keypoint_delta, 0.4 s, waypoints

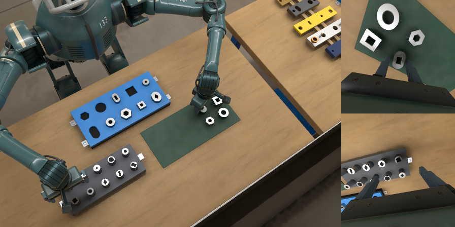R -258 1121 222, 0 100 0, -84 0 -54, 110. L 198 1219 583, 0 100 1, -62 0 -79, 43. Base. Camera 1253, 6 91 41, 100 -6 0

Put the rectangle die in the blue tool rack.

L500500500526500534473500466 B500500500
